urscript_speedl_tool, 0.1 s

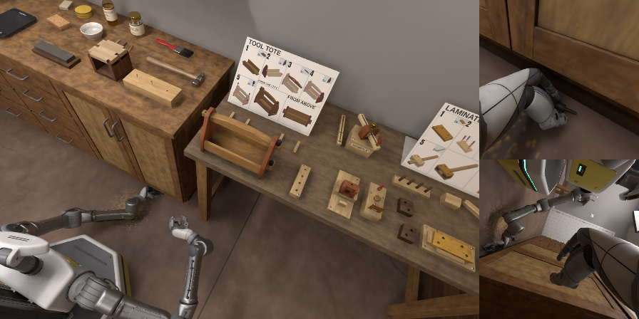R -185 1385 507, -20 27 94, -98 -9 -19, 18, tips 15 27 134, 16 74 135, 7 47 80, -11 43 71. L -404 1799 841, 70 67 25, 33 0 -94, 18, tips 15 -27 134, 16 -75 136, 7 -47 80, -11 -43 71. Base. Camera 1815, 9 84 54, 99 -10 0

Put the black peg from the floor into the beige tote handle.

speedl(in_tool([0.000, 0.000, 0.000, 0.00, 0.00, 0.00]), a=5) # right
rq_move(211) # right
set_thumb([0.000, 0.000, 0.000]) # right
set_index([0.000, 0.000, 0.000]) # right
set_middle([0.000, 0.000, 0.000]) # right
set_ring([0.000, 0.000, 0.000]) # right
speedl(in_tool([-0.009, 0.006, 0.006, 0.00, 0.00, 0.00]), a=5) # left
rq_move(229) # left
set_thumb([0.001, -0.046, -0.010]) # left
set_index([0.000, 0.040, -0.002]) # left
set_middle([0.001, 0.001, -0.018]) # left
set_ring([0.000, -0.002, -0.015]) # left
set_base([0.000, 0.000, 0.00])
